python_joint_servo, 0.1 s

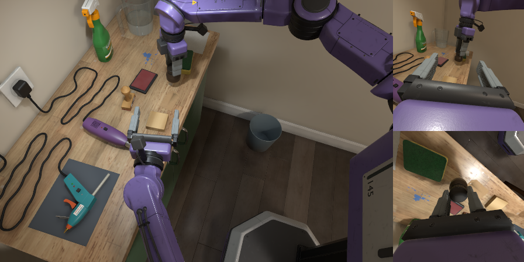R joints 97 36 63 48 82 92 116, 650 -371 87, 0 0 -100, -71 71 0, 41. L joints 59 14 105 66 -9 -31 83, 609 -143 145, 26 -97 0, -97 -26 0, 92. Torso joints 730. Camera 426 203 730, 10 -50 -86, -95 -31 7
right.servo_j([1.687, 0.624, 1.106, 0.840, 1.438, 1.604, 2.032])
right.gripper.move(0.041)
left.servo_j([1.021, 0.251, 1.834, 1.146, -0.157, -0.540, 1.447])
left.gripper.move(0.092)
torso.move(0.730)

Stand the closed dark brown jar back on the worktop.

right.servo_j([1.635, 0.617, 1.118, 0.827, 1.446, 1.549, 2.053])
right.gripper.move(0.031)
